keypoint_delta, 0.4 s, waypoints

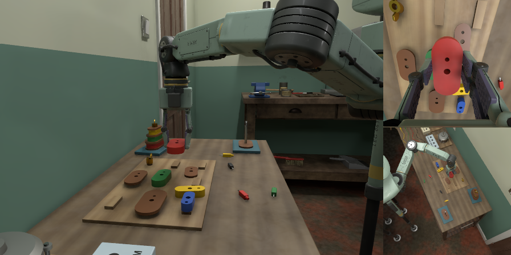R -43 189 746, -1 100 -1, 100 0 -7, 45. Base. Camera 1098, 0 20 98, 100 1 0

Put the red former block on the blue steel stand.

R598484618509500503490499500 B500500500
